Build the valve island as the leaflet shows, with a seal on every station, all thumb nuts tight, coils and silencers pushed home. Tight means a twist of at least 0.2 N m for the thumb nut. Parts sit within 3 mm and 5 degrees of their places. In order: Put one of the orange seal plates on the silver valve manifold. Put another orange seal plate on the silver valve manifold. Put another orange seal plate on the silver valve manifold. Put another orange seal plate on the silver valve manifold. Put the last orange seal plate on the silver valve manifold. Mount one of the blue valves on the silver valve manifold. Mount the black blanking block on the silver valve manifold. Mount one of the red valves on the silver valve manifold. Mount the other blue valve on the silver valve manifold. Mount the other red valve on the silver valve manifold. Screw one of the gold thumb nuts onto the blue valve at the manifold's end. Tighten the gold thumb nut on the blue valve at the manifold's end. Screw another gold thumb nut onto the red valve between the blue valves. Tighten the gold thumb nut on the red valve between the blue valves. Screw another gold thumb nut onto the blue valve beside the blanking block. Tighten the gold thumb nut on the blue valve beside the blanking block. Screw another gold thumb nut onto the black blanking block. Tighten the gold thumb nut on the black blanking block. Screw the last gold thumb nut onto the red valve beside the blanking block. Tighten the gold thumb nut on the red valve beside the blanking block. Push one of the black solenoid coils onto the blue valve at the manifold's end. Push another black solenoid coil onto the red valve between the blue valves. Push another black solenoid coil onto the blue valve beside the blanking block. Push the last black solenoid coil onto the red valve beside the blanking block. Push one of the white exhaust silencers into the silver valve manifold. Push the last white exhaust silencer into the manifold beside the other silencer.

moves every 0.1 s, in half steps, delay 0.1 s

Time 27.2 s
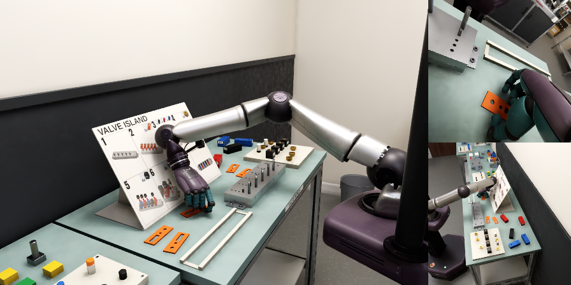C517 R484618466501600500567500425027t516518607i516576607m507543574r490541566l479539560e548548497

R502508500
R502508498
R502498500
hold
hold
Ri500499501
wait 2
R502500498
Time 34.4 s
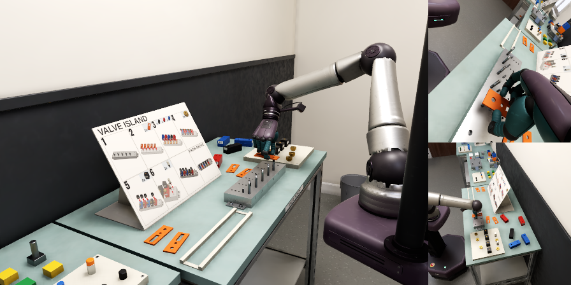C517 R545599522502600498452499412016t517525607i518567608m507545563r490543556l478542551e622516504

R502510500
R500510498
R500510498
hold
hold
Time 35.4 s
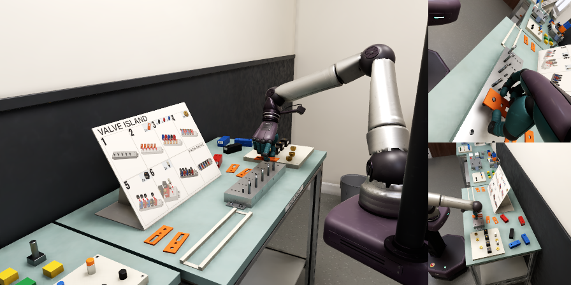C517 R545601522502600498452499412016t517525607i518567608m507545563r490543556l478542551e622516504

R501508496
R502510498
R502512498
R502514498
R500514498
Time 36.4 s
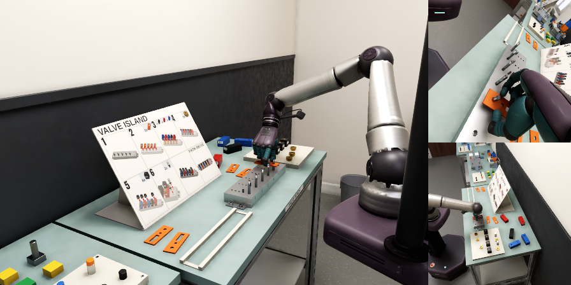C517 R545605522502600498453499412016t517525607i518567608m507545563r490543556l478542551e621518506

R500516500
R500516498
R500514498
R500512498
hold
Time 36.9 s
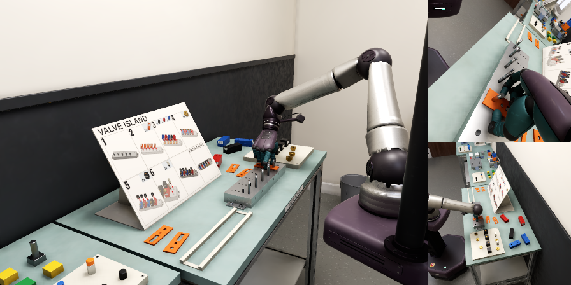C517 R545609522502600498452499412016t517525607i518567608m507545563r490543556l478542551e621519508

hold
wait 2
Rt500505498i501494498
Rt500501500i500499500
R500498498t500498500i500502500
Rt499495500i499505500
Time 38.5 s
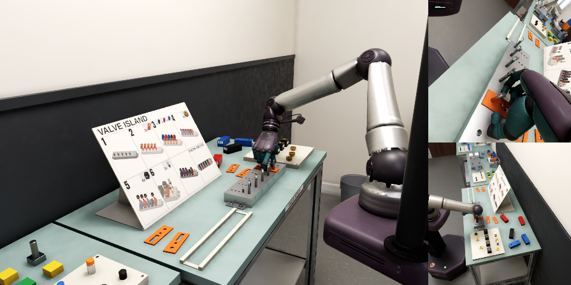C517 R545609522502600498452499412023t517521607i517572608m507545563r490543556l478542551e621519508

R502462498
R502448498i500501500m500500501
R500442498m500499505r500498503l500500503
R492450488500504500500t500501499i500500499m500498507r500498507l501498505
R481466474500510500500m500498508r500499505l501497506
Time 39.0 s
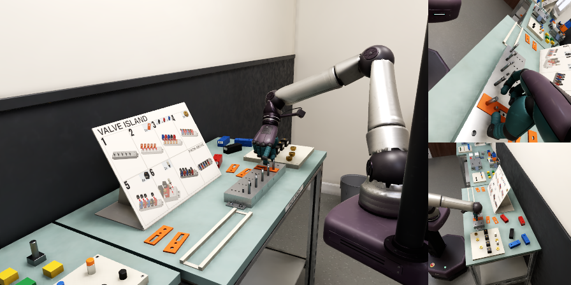C517 R545603522502600498452499412023t517521607i517572608m507545564r490542556l478542551e622517505

R465482450500520500500t499497499i499504499m500500506r500500502l500499503
R447492428500530500500m500500504r500500502l500500502
R433496407500538500500t499497500l500500502
R423498395502542500500i500501500
R420498390502544502500m500500501r500500502
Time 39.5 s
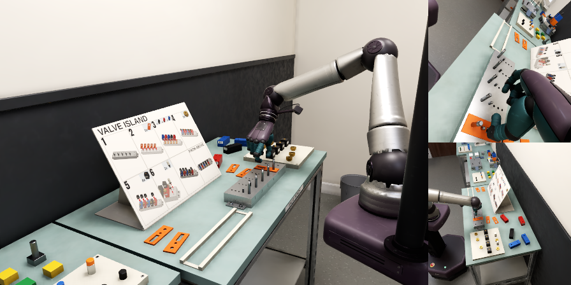C517 R536598510502600498438500421027t516518606i516576607m507543573r490541563l478540558e619510496

R421498388502546502500r500500502l501500501
R419498388500546502500
R419498388500546502500r500500502
R419500388500546502500l500499501
R419500388502546502500
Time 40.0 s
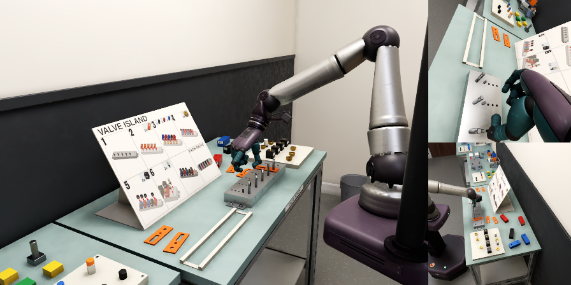C517 R519598488502600498417500444027t516518606i516576607m507543574r490541566l479540559e611502484

R419498388502546502500
R419498388502546502500
R420498390502546502500
R422498392502544502500e440488433
R425496395502542502500e441494437
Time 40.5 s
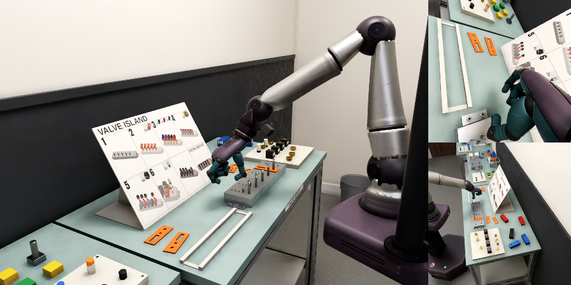C517 R504599469501600499405501469027t516518606i516576607m507543574r490541566l478539560e602498473

R427496399502540502500e441498439
R430496400502540502500e439500437
R429500400502540502500e434504435
R429504400502542502500e428510434
R425520397502544502500e415520428
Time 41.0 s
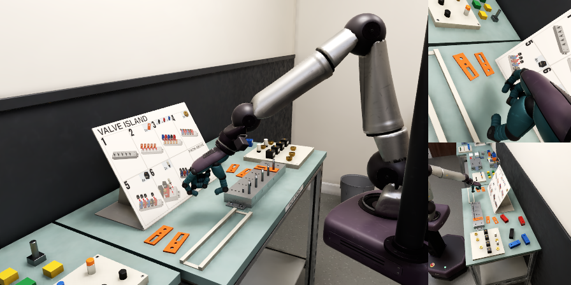C517 R490599449501600499400501496027t516518606i516576607m507543574r490541566l478539560e590498461

R423538397502544502500e405530417
R429552400502542502500
R435560409502538502500
R451552429502530502500
R467540452502520502500
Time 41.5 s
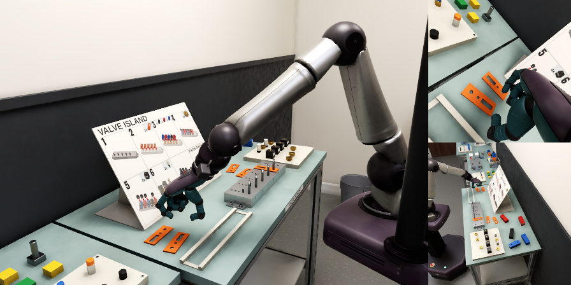C517 R475606429501600500403501524027t516518606i516576607m507543574r490541566l478539560e572503446

R483522474
hold
hold
hold
hold
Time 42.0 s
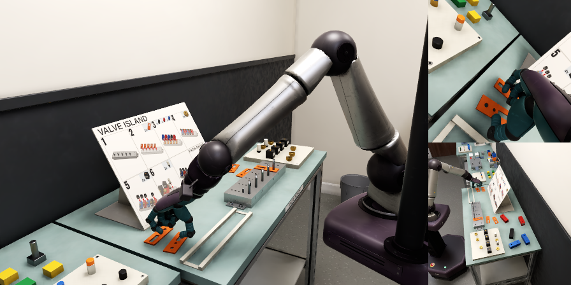C517 R470611423500600500406500533027t516518606i516576607m507543574r490541566l478539560e565507440

R504502501498502502500
R505506503
R505516503
R504524503
R504532501
R502534500
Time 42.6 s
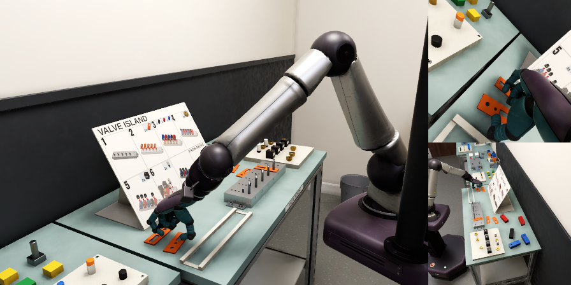C517 R470613424500600499406500534027t516518606i516576607m507543574r490541566l478539560e565508439

R502528500
R502520500
hold
hold
hold
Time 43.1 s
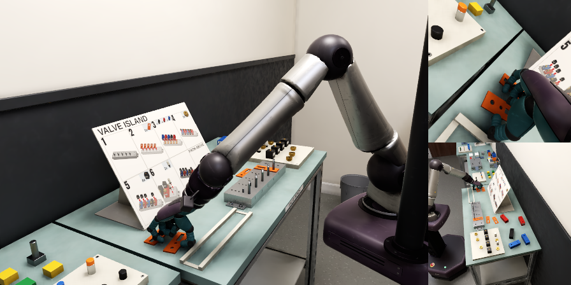C517 R470618424500600499406500534027t516518606i516576607m507543574r490541566l478539560e563510437

Rt501504500i500495500
hold
R504502501
Rt500497500i500496500
Ri500496501
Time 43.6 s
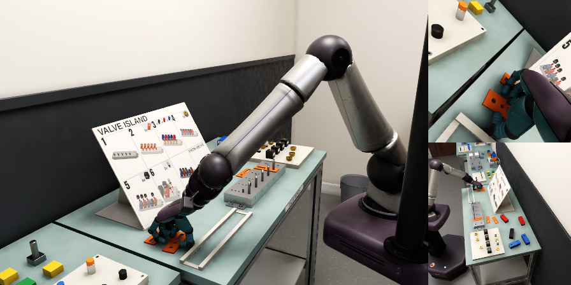C517 R470619424500600499406500534020t516522606i517571607m507543574r490541566l478539560e562510437

Ri501496501
Ri500496501
Ri500495500
Ri500495500
Ri500495500
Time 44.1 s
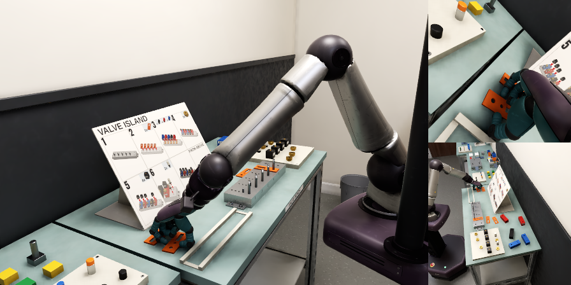C517 R470619424500600499406500534019t516520606i517566608m507543574r490541566l478539560e563510437

Ri500499500
Rt500501500i500498499m500500499r500500499l501500499
Rt501502500m500500497r500500497l501500497
Rt501503500i501497499
Rt501504499i501495498m500500497r500500497
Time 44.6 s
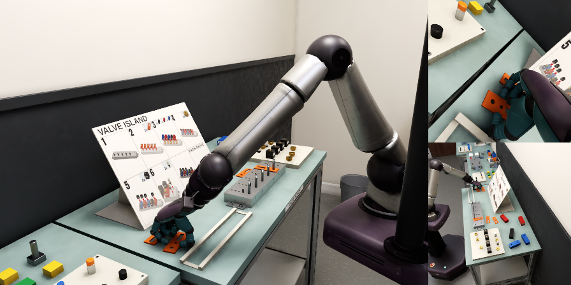C517 R470618424500600499406500534018t516521606i518564608m507543572r490540565l479539558e562510437

Rt501504499i501494498m500500497r500500497l500500498
R502502498t501504498i501493497m500500497l501500497
Rt500505498i501492497m500500497r500500497
hold
Ri502491496m500500497r500501497l500501498
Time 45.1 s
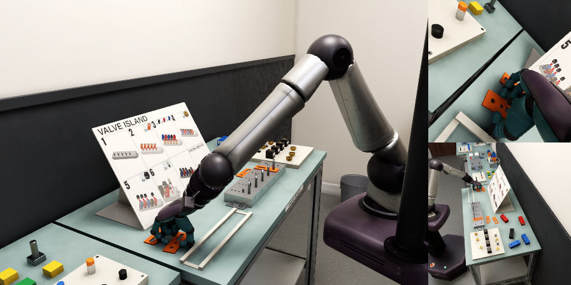C517 R471618424500600499406500534017t516522607i518565609m507543568r490540560l479539554e563510437

hold
Rm500500497r500501497l500501498
hold
R500500498t500506497i501488495m500501498r500501498l500501499
R500496498t500507497l500501499
R500484500m500501499r500501499
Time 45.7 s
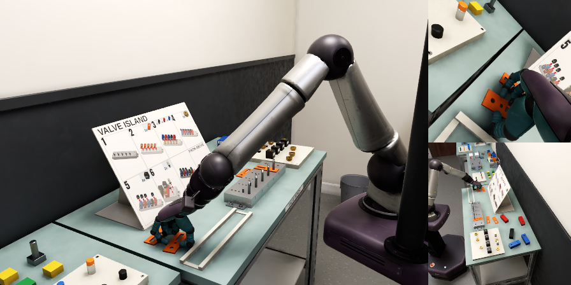C517 R471618424500600499406500534017t516523607i518565609m507544564r490542557l479541552e563509437

R502466500t501507496i502488494m500501499r500501499l500501499
R507442507500498500500
R515422515500494500500
R530410535500484500500
R546404556500474500500t499505497i502489495
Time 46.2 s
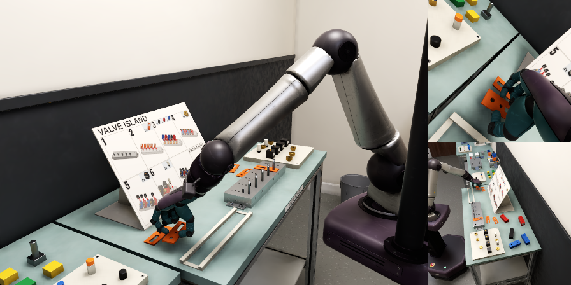C517 R471610425500600499405500532017t518523608i517565609m507545563r490543556l478542551e567507440

R562410578500464500500t498502497i501492496
R571424592500458500500t498501498i501493497
R577442595500456502500t499502497i502491496e602468561
R577462595500456502500t499504497i502490495e592476547
R575478595498456500500t500505497i502490495e578484536
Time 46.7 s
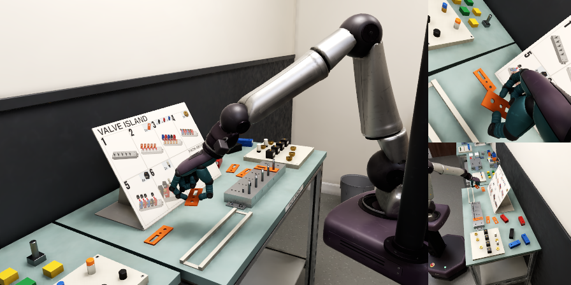C517 R485594442500600499400500505017t517522607i518565609m507545563r490543556l478542551e589497455

R573488594500456500500t500506497i502489495e565490530
R571494592498456500500t500507496i502488494e556494528
R573496594498456502500t499506496i502489495e549496530
R578498599498454502500
R583498605500450502500t499507496i502488494
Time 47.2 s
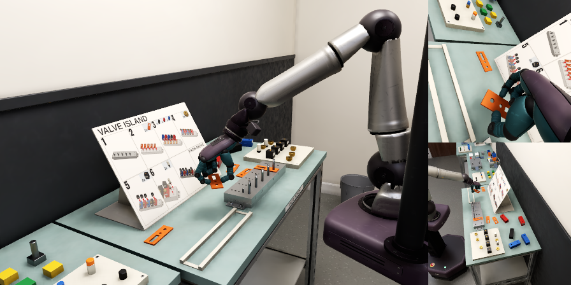C517 R498593459501600498402500479017t517523608i518565609m507545563r490543556l478542551e599496460

R586498607500448502500
R586498609498448500500
R586498609498448500500
R588500612498448500500
R589500612500448500500
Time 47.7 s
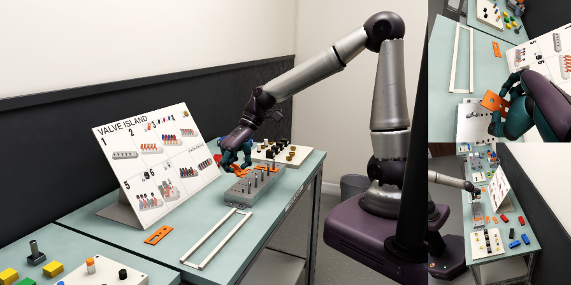C517 R516592482500600498417499444017t517523608i518565609m507545563r490543556l478542551e606497469

R589500612500450498500
R589500612500450498500
R585502605500452498500
R578504598500456498500
R562510578501464496500
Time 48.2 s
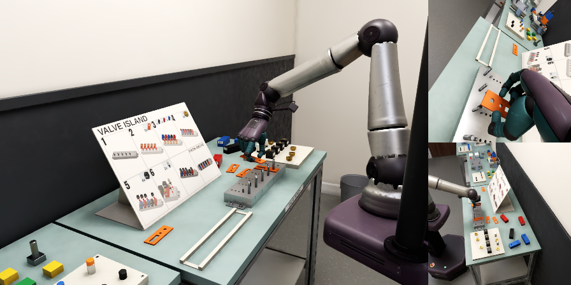C517 R532592503501600498440499420017t517523608i518565609m507545563r490543556l478542551e608501481

R544520554501474496500
R527526530
R514528513t499505496i501489495
R505522505t499502497i501492497
R502516500t499501497i501493497
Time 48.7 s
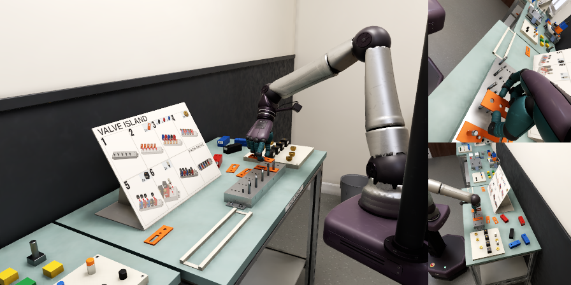C517 R538596510502600498449500414017t517523608i518565609m507545563r490543556l478542551e608504488

hold
Rm500500501l500500501
Rr499500501
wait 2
R502500500496500497500
R502500500495500495500
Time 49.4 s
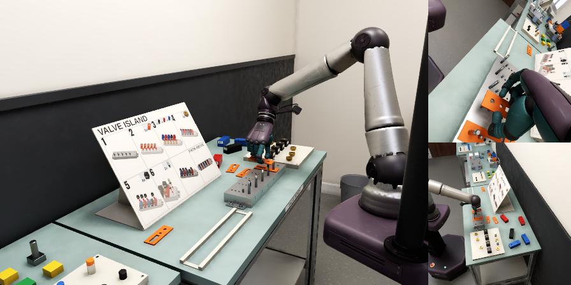C517 R538598510503600498449500414018t516522607i518565609m507545563r489542557l478542552e608505489

R502500500491500492500
R502500500491500492500
hold
hold
hold
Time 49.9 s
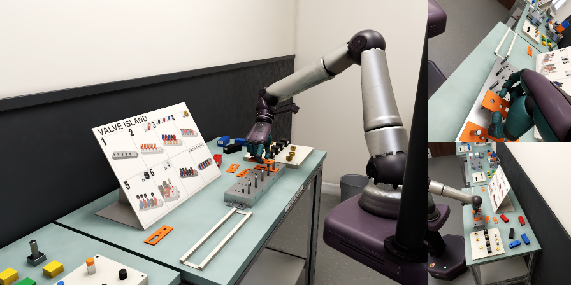C517 R538598510507600494450498414018t516522607i518565609m507545563r489542557l478542552e607507492

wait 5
R500500498
hold
R500502498
R500504498
R502508498
R502510498
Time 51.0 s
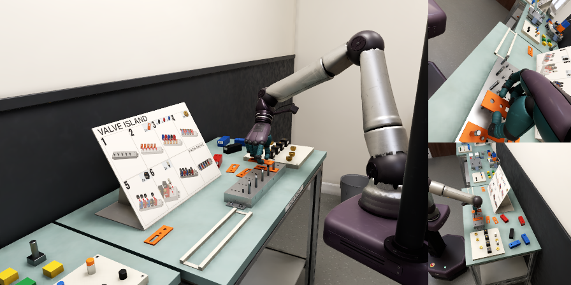C517 R538599510507600493450498414018t516522607i518565609m507545563r489542557l478542552e606507492

R502510498500502500500
hold
hold
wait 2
R502502500
R502504500
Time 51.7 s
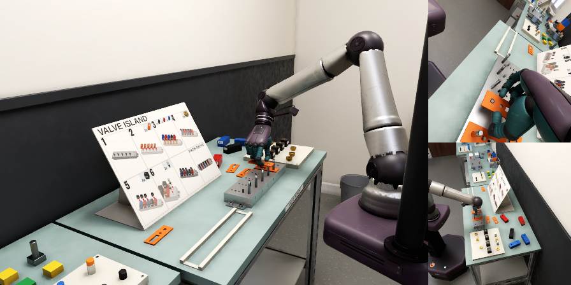C517 R538600510507599493449498414018t516522607i518565609m507545563r489542557l478542552e606507493

R502508498
R500510498
R500512498
R502512498
R502512498
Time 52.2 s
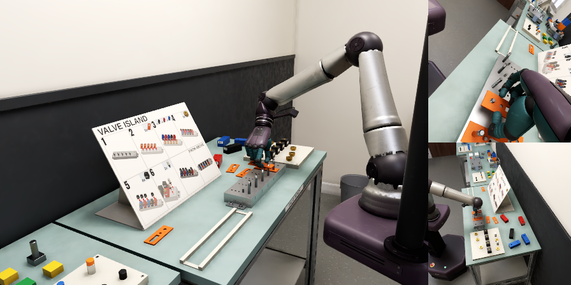C517 R538602510507599493449498414018t516522607i518565609m507545563r489542557l478542552e606508493

R502512498
R502512500
R502512500
R502512498
R502512498
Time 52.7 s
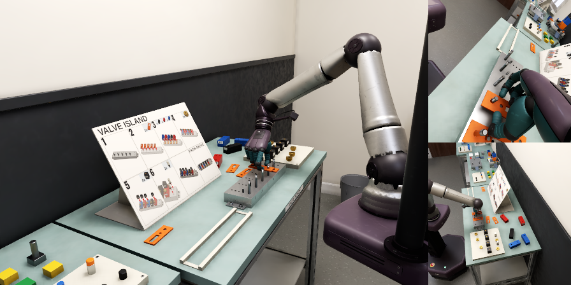C517 R538605510507599493449498414018t516522607i518565609m507545563r489542557l478542552e606509495

R502512498
R502512498
R502512498
R502512498
R502510500
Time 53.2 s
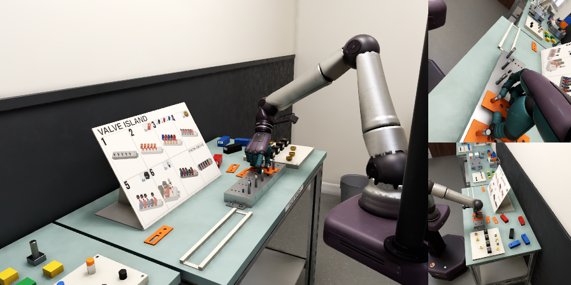C517 R538607510507599493449498414018t516522607i518565609m507545563r489542557l478542552e605509496

hold
R502504498
hold
hold
Ri501492496
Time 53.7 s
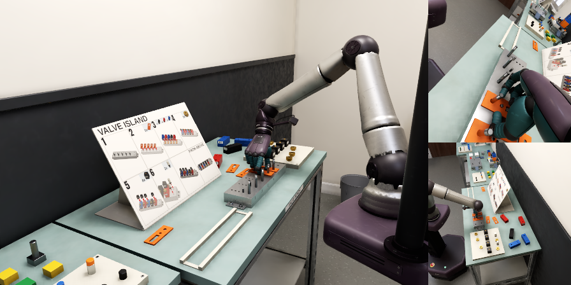C517 R538609510507600493449498414018t516522607i518565609m507545563r489542557l478542552e605510497

Rt500502499i500494497
Rt500501500i500498499
R502498500t500499500i500501500
Rt499497500i500504500
Rt498495500i500505500
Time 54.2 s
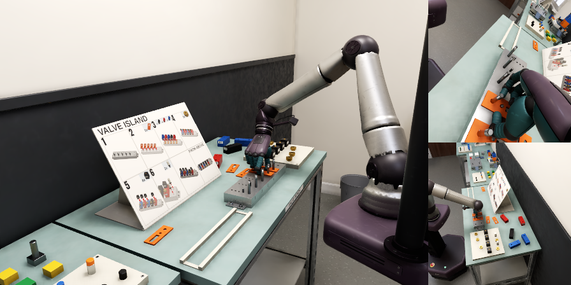C517 R538609510507600493449498414018t516522607i518565609m507545563r489542557l478542552e605510497

hold
hold
Rt498496500
Rt498495500
Rt499495500
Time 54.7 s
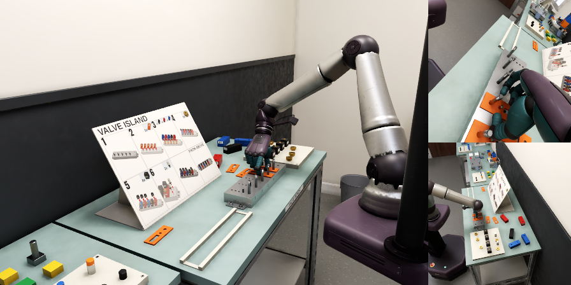C517 R538608510507599493449498414023t515519607i517570609m507545563r489542557l478542552e605510496

Rt500495500
R502494500
R502486500
R500470498
R497458495498498500500t500496504i499511501m500499503r500500502l500500501
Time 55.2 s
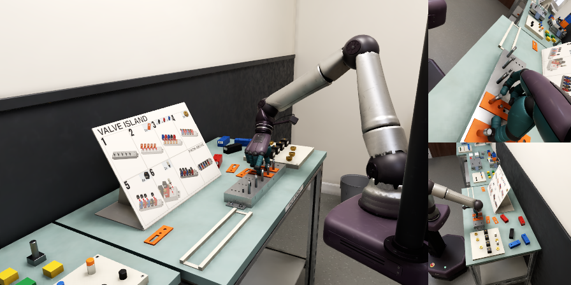C517 R538608510507599493449498414027t515515607i517570609m507545563r489542557l478542552e605510496

R485458483500494500500t500492512i498519513m500499505r501498503l501497503
R468468467500490500500t498487516i498519516m500500506r501497504l501499503
R444482442502484502500t501491512m500500506r500497504l501497504
R424492421502478502500t501495506i500504504m500500505r500498503l501498503
R409496406502474502500m500499504r500500502l501499503
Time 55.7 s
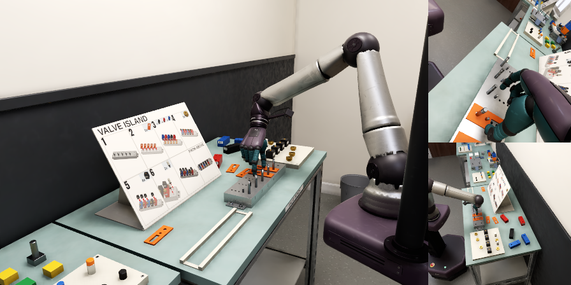C517 R533601505507600494454498411050t514502623i515591625m507544571r490539562l479539556e604508494

R400498398502472502500r500500502
R397498395501470504500
R395498393501470504500r500500502l500500501
R397498393501470504500l500500501
R397498393501470506500r500501501l500500501
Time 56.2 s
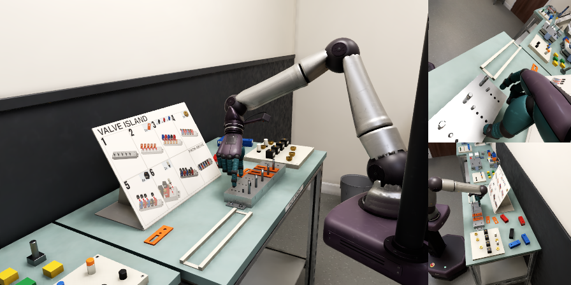C517 R510601483507600496474498403050t516502625i515592625m507543574r490539565l479539558e588512495

R397498393501470506500i500499500r500501501
R397498395501470506500l500500501
R397498395501470504500
R397498393501470504500
R397498393501470504500
